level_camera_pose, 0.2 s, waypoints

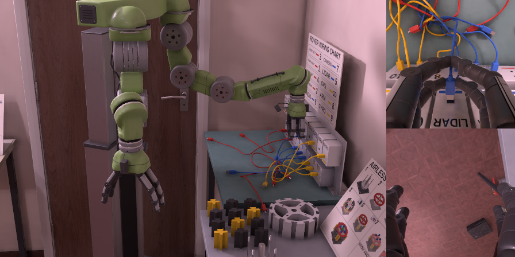R -154 654 1141, 0 100 0, 96 0 -29, 126, tips 18 -74 147, 18 74 147, -18 74 147, -18 -74 147. L 426 761 1870, 3 100 0, -7 0 100, 0, tips 19 5 146, 18 -3 145, -18 -12 146, -18 13 146. Base. Camera 918, 0 37 93, 100 -1 0
R461663535500600500596500471126t500500500i500500500m500500500r500500500 L607690718503600500493500600000t500500500i500500500m500500500r500500500 B500500500

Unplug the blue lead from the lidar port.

R462663535500600500596500472126 L606691717503600500492500600000t500473481i500538470m500542470r500458471
